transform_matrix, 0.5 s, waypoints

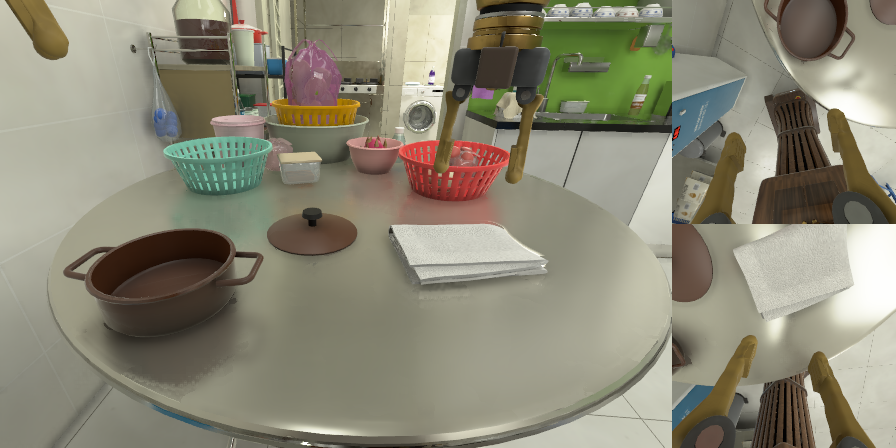R 333 -435 921, 0 1 -100, -92 -38 -1, 65. L 430 -13 1037, 0 0 -100, 0 -100 0, 100. Camera 158 -60 1019, 68 -59 -43, -65 -76 1
right matrix: 0.383 -0.924 0.004 0.333 -0.924 -0.383 0.008 -0.435 -0.006 -0.006 -1.000 0.921; gripper: 0.065
left matrix: 1.000 -0.001 -0.001 0.430 -0.001 -1.000 0.004 -0.013 -0.001 -0.004 -1.000 1.037; gripper: 0.100

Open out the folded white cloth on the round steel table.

right matrix: -0.027 -1.000 0.011 0.332 -1.000 0.027 -0.002 -0.465 0.002 -0.011 -1.000 0.879; gripper: 0.058
left matrix: 1.000 -0.001 0.000 0.430 -0.001 -1.000 0.003 -0.013 0.000 -0.003 -1.000 1.036
